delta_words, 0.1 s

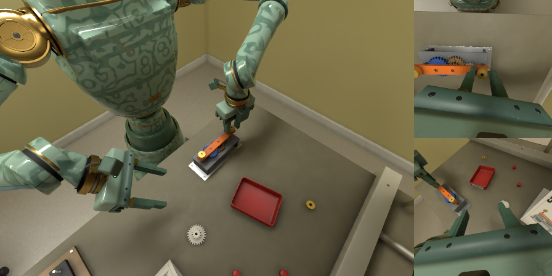R -106 410 153, 74 67 8, 12 -1 -99, 66. L 83 497 393, 1 100 0, 83 -1 56, 32. Base. Camera 588, 0 82 58, 100 0 0

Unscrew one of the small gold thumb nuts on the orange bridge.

R right 0 L up 1 cw 6 close 15 B500500500
